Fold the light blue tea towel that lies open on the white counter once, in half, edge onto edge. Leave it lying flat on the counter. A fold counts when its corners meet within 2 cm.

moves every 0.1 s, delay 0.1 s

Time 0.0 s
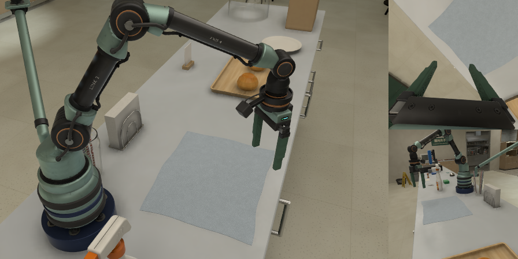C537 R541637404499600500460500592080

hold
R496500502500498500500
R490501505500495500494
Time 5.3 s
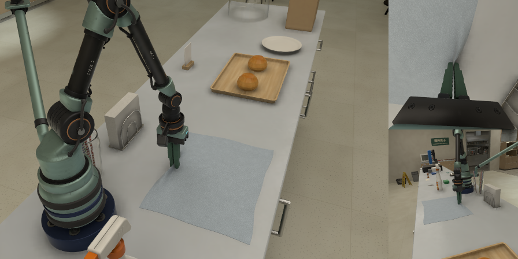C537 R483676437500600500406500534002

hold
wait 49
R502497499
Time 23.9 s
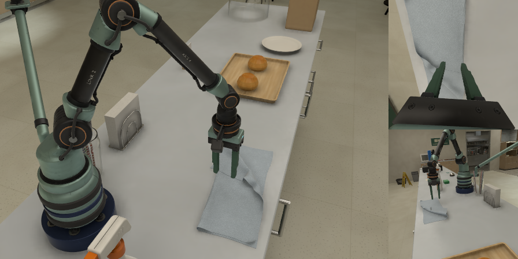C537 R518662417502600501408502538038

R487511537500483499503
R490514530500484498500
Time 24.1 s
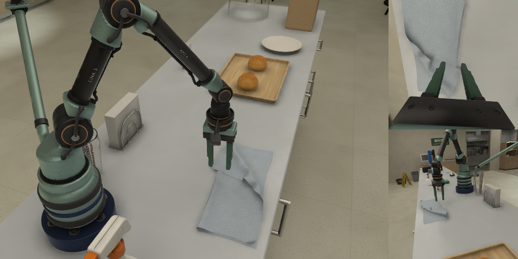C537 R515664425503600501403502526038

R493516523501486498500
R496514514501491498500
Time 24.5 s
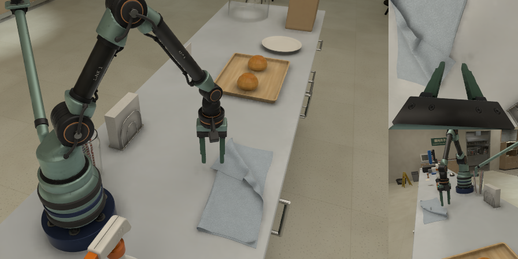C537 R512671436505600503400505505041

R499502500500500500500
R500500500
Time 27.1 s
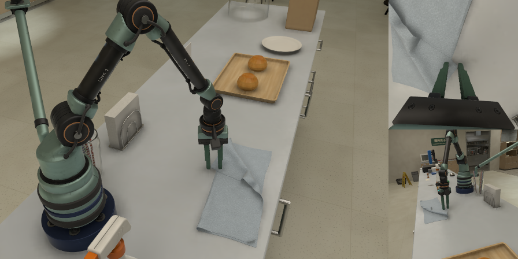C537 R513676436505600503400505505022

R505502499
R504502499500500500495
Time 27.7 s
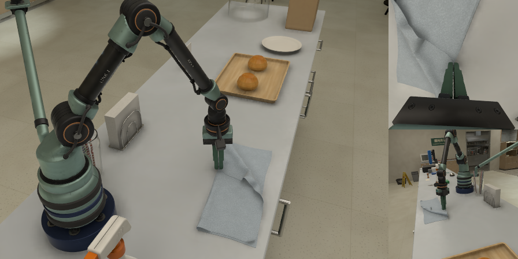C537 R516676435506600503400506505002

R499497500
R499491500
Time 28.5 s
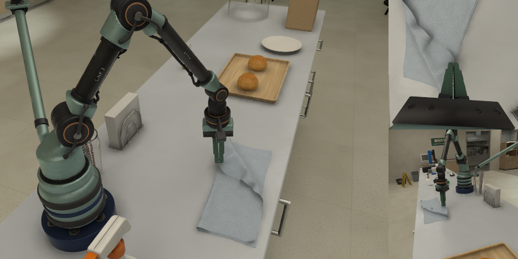C537 R516670435506600503400506505002

R503494499499496501500
R507487499499492501500
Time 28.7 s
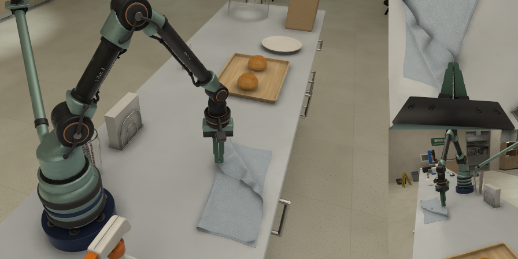C537 R516669435506600503400505504002

R515480501499489501500
R525475503498487501500
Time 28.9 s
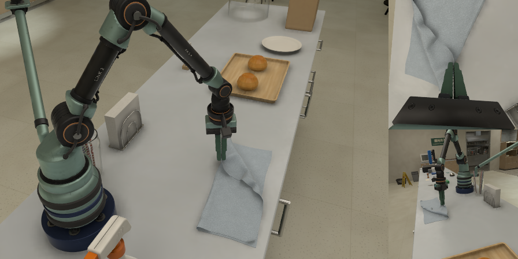C537 R519666435505600502400505497002

R535478507498486501500
R541485511499486501500
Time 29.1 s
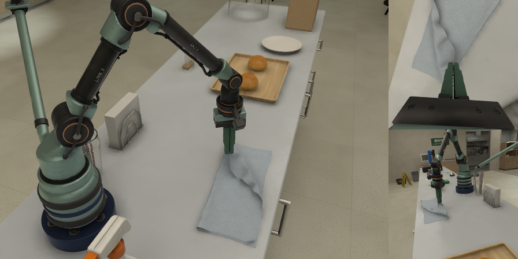C537 R525660436503600502401503486002

R543496514499486501500
R543505516499486500500
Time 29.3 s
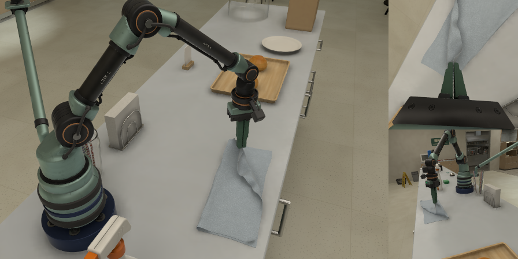C537 R535658439502600501403502476002

R539514518500486500500
R533521518500486500500
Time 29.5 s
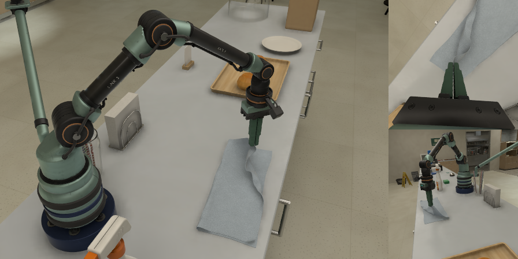C537 R546661444500600500407500463002

R524526517500486500500
R517528515500486499500
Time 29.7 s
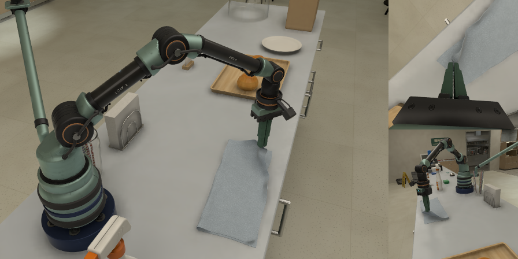C537 R550665446500600500410500455002

R510523511500488499500
R504516507500491500500
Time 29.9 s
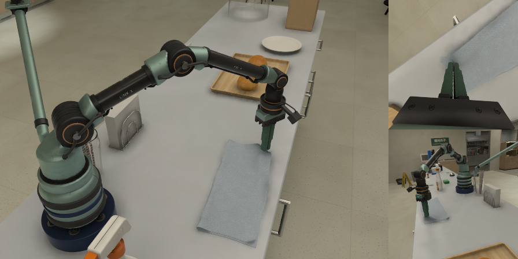C537 R553671449500600500416500446002

R500509503500495500500
R498504499500498500510
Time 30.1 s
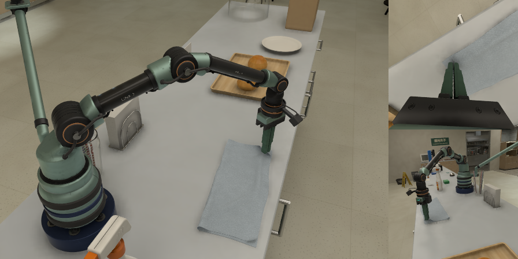C537 R554674450499600500419499442002

R497502497
R496502497500500500523
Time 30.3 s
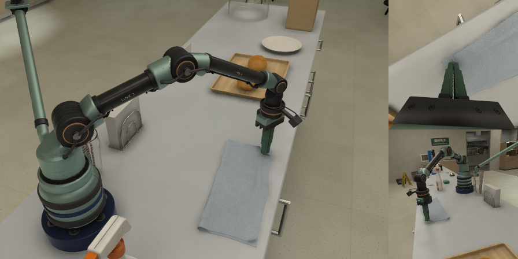C537 R553674450499600500419499441003

R496502498
R497502498
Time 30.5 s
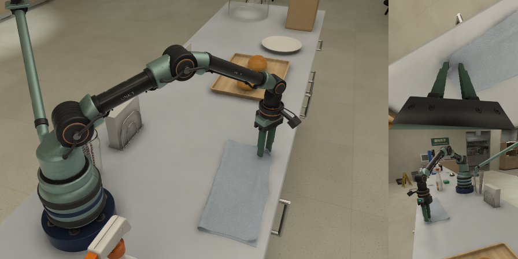C537 R552675449499600500419499441025

hold
R501501500
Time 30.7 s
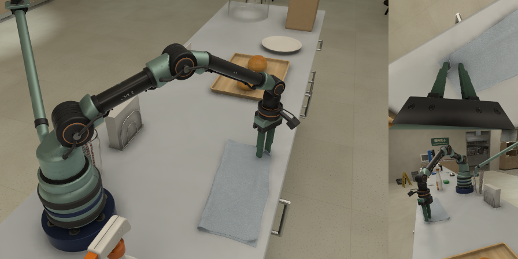C537 R552675449499600500419499441025

R505501504
R510501507
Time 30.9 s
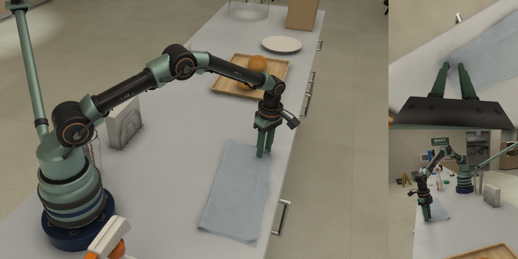C537 R553675450499600500419499441025

R514500510
R516500512500500499500
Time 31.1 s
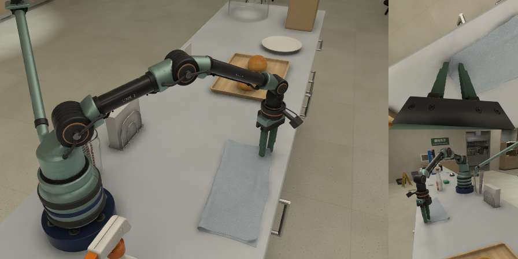C537 R555675451499600500419499441025

R515500512501500498500
R514500510502500497500
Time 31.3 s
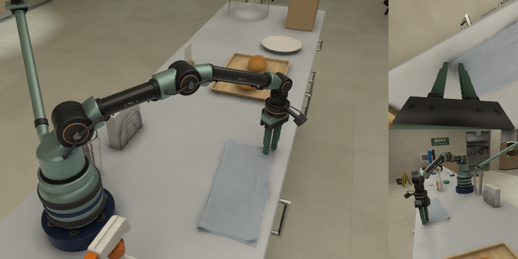C537 R558675454500600500419500441025

R510501507502500496500
R505503505
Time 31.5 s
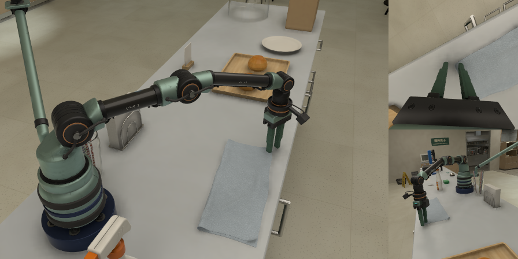C537 R561676456503600502419503441025

R503502503
hold
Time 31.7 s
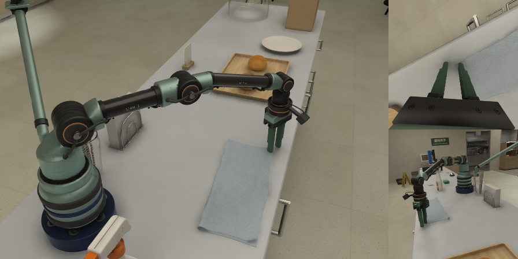C537 R562676456504600502419504441025

hold
hold
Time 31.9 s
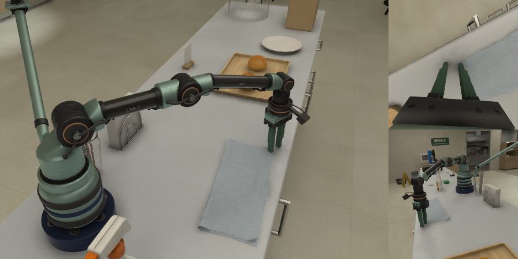C537 R562676457504600502419504441025

R500495499501500499500
R499488498
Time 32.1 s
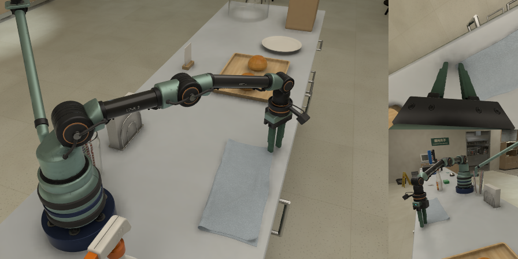C537 R562676456504600502419504441025

R498477496500500500500
R496469492500500501512
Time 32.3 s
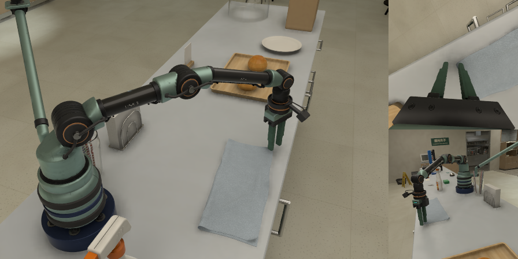C537 R562672456505600502419505441025

R492463485499500501500
R488461478499500501517
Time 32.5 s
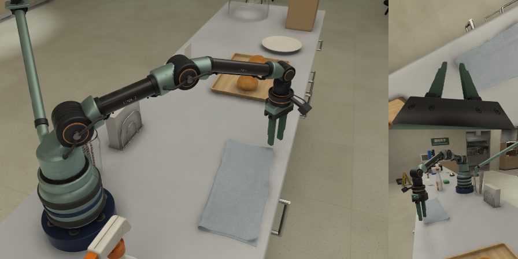C537 R560662453504600502419504441037

R485462473
R483465469499500502510
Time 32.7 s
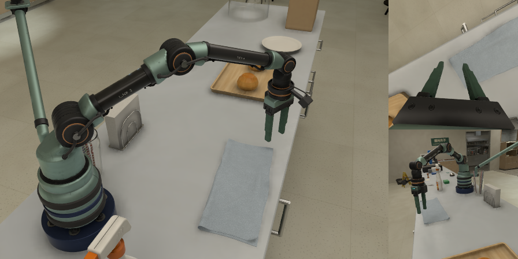C537 R557654447504600502419504441047

R482468465
R481472463499500502511
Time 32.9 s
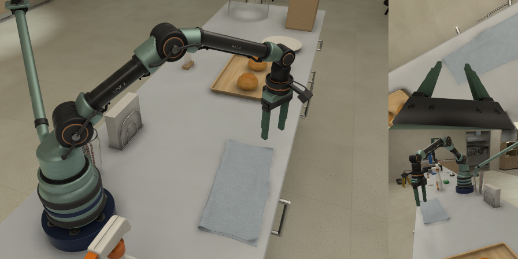C537 R554648441503600501419503441057

R479475462
R479477462499500501510
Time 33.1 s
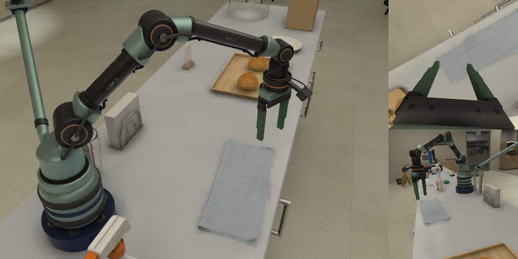C537 R548641431502600501419502441068

R479478460
R479480460499500502500
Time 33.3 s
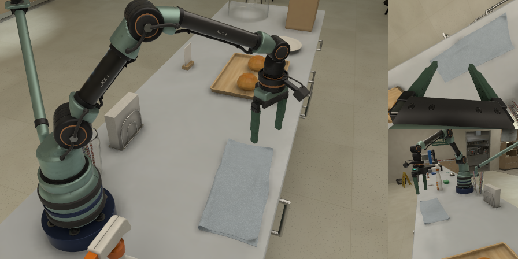C537 R544636423502600501419502441078

R480484464
R483487469
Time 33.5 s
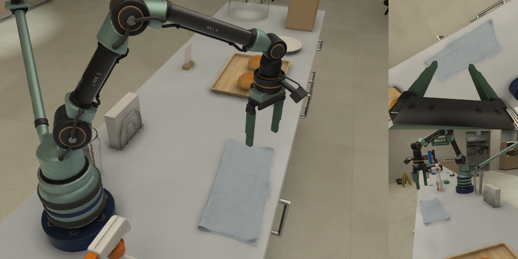C537 R540633416501600500419501441078

R489491478
R493494486
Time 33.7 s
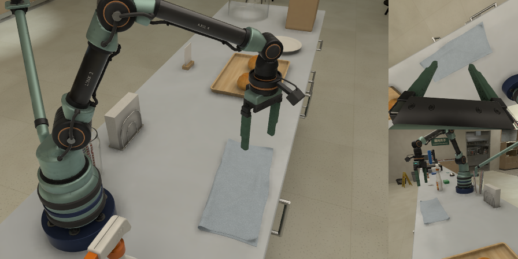C537 R537630410501600500419501441078

R496497493
hold
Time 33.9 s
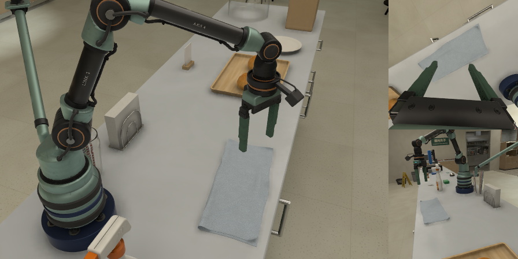C537 R535629408501600500419501441078

hold
hold
R500505495500502500484
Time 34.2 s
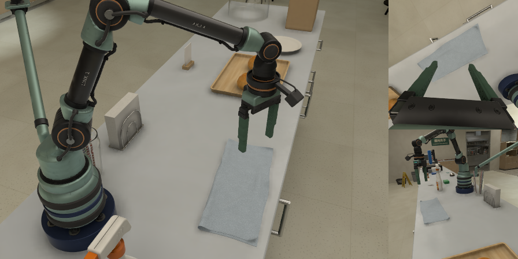C537 R535629408501600500419501441078

R499512490500503501465
R497521482500504501500
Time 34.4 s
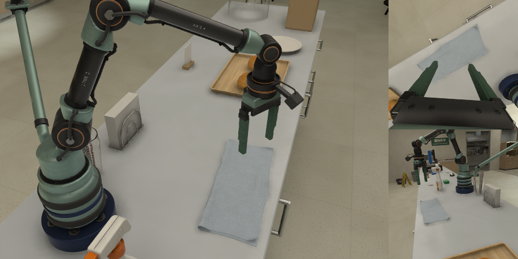C537 R535631406501600500418500443060

R495530475500505500480
R494537471500505500500
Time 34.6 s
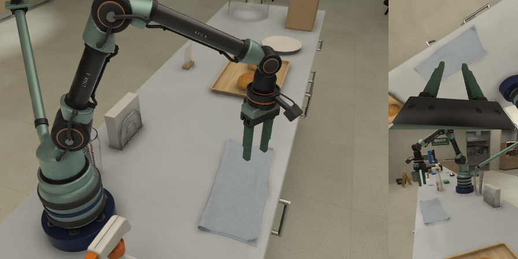C537 R534636402500600500416500445028

R493541468500505500483
R493544467500505500500
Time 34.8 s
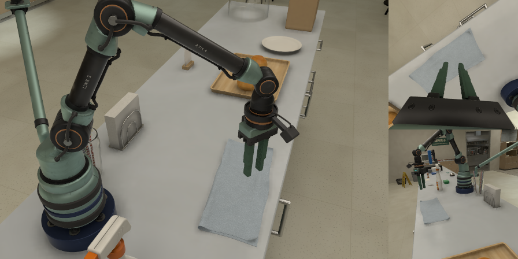C537 R532647393500600500414500449006

R494544469500505500500
R495544472500505500500
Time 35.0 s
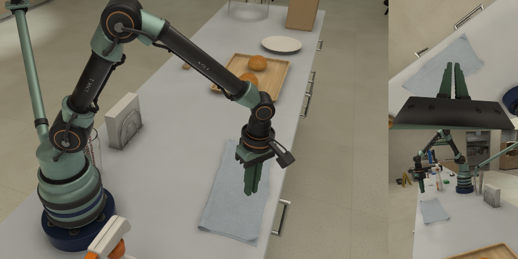C537 R531655388500600500412500452006

R496542476500505500500
R499535482500504500500
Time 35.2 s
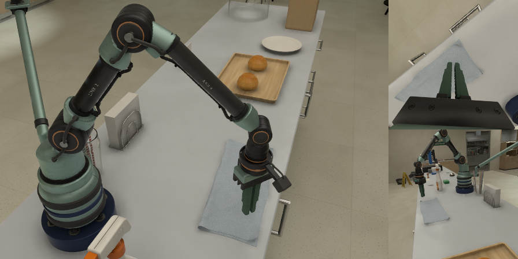C537 R530667381499600500410499456006

R501526488500503500504
R502516491500502500504
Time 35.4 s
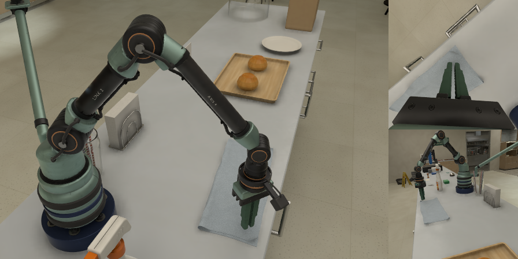C537 R530672379499600500409499458006

R503509492500501499497
R504504492500500499500
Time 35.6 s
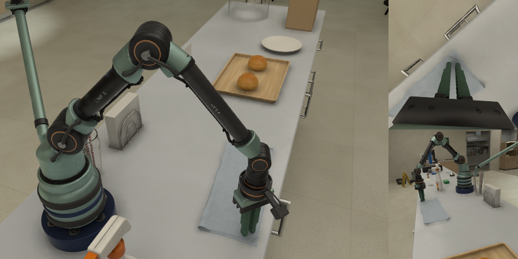C537 R530675377499600500409499459010

R504502491
R504500491
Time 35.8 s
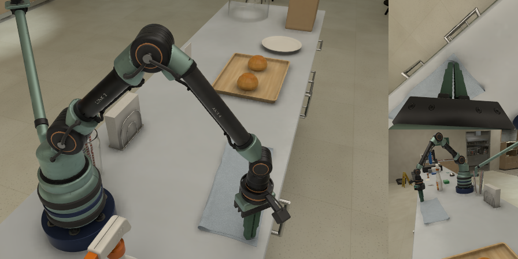C537 R532676374499600500409500459003

R504500492
R502501494
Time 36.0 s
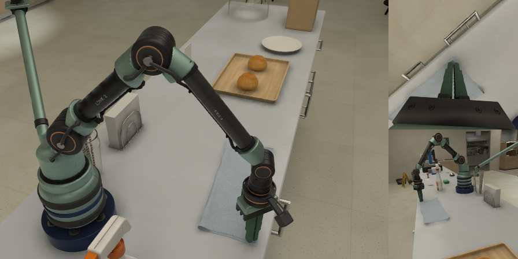C537 R532676373500600500409500459003

R501502496
R501502498
